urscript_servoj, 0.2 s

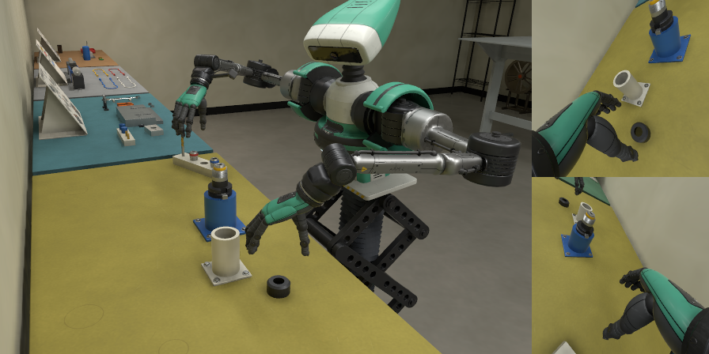R joints 107 79 -83 119 101 -63 -3, 465 -228 1051, 4 2 -100, 72 69 5, 90, tips 14 -6 124, 21 99 125, 4 99 126, -13 100 122, -28 99 105. L joints 92 91 -81 105 107 -59 -27, 475 381 968, 0 0 -100, -79 61 0, 88, tips 15 5 125, 21 -98 126, 4 -98 126, -12 -99 122, -28 -99 105. Torso joints 229. Base. Camera 851 1095 1443, -40 -84 -37, -91 42 2
servoj([1.8708, 1.3849, -1.4459, 2.0797, 1.7593, -1.1064, -0.0558]) # right
rq_move(15) # right
set_thumb([0.014, -0.006, 0.124]) # right
set_index([0.021, 0.099, 0.125]) # right
set_middle([0.004, 0.099, 0.126]) # right
set_ring([-0.013, 0.100, 0.122]) # right
set_little([-0.028, 0.099, 0.105]) # right
servoj([1.6111, 1.5809, -1.4199, 1.8396, 1.8671, -1.0279, -0.4748]) # left
rq_move(20) # left
set_thumb([0.015, 0.005, 0.125]) # left
set_index([0.021, -0.098, 0.126]) # left
set_middle([0.004, -0.098, 0.126]) # left
set_ring([-0.012, -0.099, 0.122]) # left
set_little([-0.028, -0.099, 0.105]) # left
set_torso([0.229])
set_base([0.000, 0.000, 0.0000])

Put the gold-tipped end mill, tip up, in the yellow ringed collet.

servoj([1.8344, 1.5016, -1.4290, 2.0305, 1.8242, -1.1229, -0.2013]) # right
rq_move(16) # right
set_thumb([0.015, -0.006, 0.124]) # right
set_middle([0.004, 0.100, 0.125]) # right
set_ring([-0.012, 0.099, 0.121]) # right
servoj([1.5820, 1.5837, -1.4386, 1.8465, 1.8499, -0.9779, -0.4656]) # left
rq_move(21) # left
set_middle([0.004, -0.099, 0.126]) # left
set_little([-0.028, -0.099, 0.106]) # left
set_base([0.000, 0.000, -0.0001])
